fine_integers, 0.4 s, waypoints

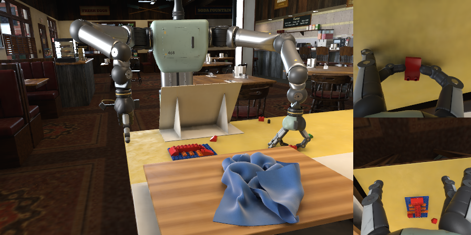R 549 -289 123, 0 0 -100, -100 -8 0, 126, tips 0 -76 145, 23 102 129, 0 73 147, -23 102 129. L 563 413 7, -1 -1 -100, 40 92 -1, 26, tips 0 24 129, 23 -89 140, 0 -20 130, -23 -89 140. Base. Camera 1564 -204 450, -96 11 -26, 12 99 -3
54874,-28872,12254,23125,-21264,4,12610,0,-7561,14457,2303,10233,12908,0,7337,14688,-2303,10234,12884,56275,41276,738,-6357,-30738,185,2640,0,2424,12871,2303,-8860,14015,0,-1986,12984,-2303,-8939,13973,0,0,0

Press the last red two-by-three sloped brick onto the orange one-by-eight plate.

54897,-28833,12247,23118,-21256,10,12610,0,-7505,14494,2303,10241,12899,0,7353,14679,-2303,10242,12875,56387,41324,1687,-6354,-30748,67,1142,0,1867,12638,2303,-8950,13922,0,-1251,12692,-2303,-8956,13953,11,12,-4
